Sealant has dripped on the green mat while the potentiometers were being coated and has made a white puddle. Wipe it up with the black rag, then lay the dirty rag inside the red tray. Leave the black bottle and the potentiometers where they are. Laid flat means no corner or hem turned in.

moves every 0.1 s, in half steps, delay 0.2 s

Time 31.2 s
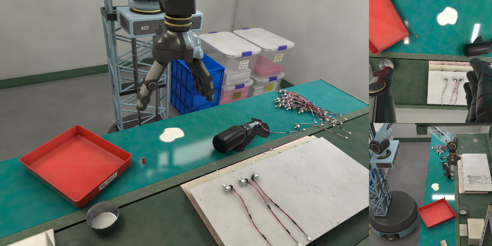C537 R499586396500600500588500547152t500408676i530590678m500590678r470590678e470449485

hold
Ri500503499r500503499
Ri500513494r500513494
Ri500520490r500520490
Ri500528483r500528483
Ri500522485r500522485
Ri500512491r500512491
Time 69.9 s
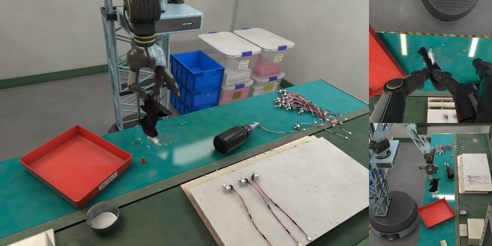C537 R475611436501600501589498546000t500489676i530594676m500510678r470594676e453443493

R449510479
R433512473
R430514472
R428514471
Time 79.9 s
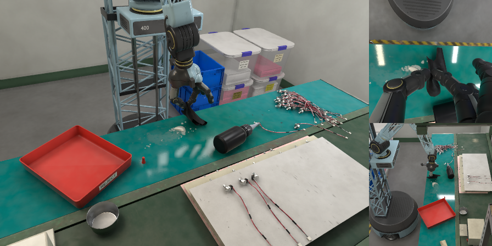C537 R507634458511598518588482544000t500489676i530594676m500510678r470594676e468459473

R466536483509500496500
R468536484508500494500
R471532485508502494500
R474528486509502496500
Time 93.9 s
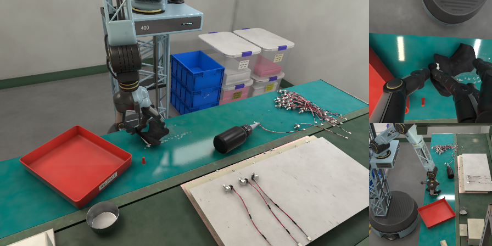C537 R464640429503600507588495546000t500488676i530595676m500510679r470595676e448465468

R502464499493500503500
R502462499495500502500
R503460503
R503456503
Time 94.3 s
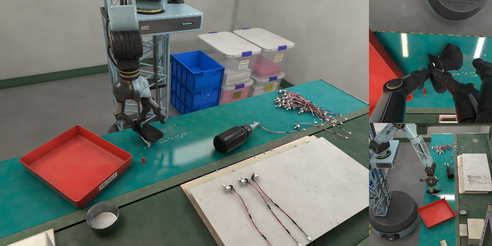C537 R464631429501600501588499547000t500488676i530595676m500510679r470595676e451458475

R505456502
R506456504
R506456504
R506456504
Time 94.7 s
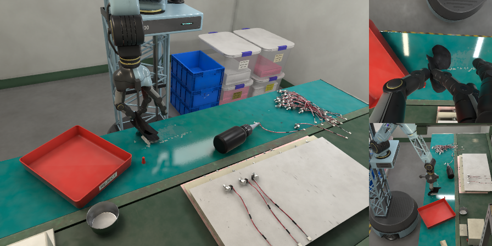C537 R465623430501600501588499547000t500488676i530595676m500510679r470595676e450452482

R506458504
R506460504
R505466502
R503480501
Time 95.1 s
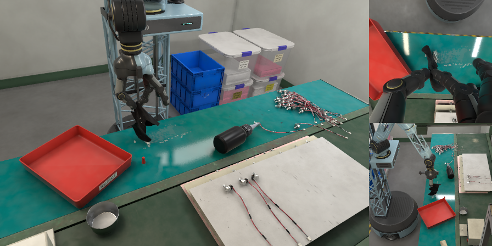C537 R467613431501600501588499547000t500488676i530595676m500510679r470595676e450446489

hold
hold
hold
hold
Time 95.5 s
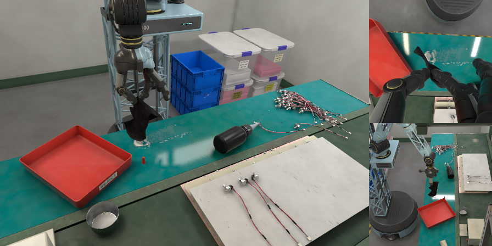C537 R467611431501600501588499547000t500488676i530595676m500510679r470595676e450445491

hold
hold
hold
hold
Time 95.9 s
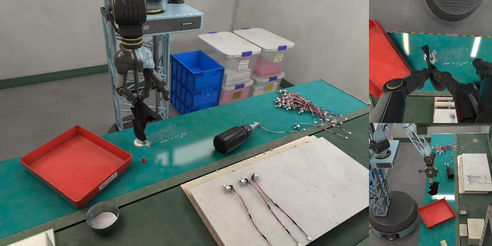C537 R467611431501600501588498547000t500488676i530595676m500510679r470595676e450445491

hold
hold
R481506487
R462514473
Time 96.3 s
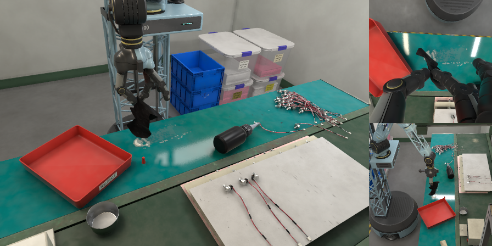C537 R467611431501600501588498547000t500488676i530595676m500510679r470595676e450445491

R450518468499500498500
R450518468
R460526474
R473534479
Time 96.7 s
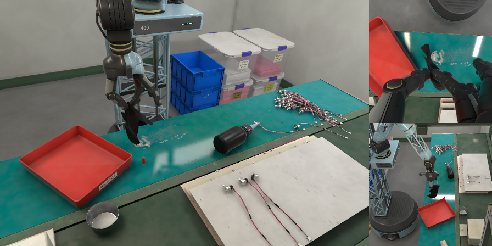C537 R457614425502600501588498547000t500488676i530595676m500510679r470595676e444449487

R495536494
R514534507
R525534513t500517492m500474487
R528534514t500514493i500500501m500478489
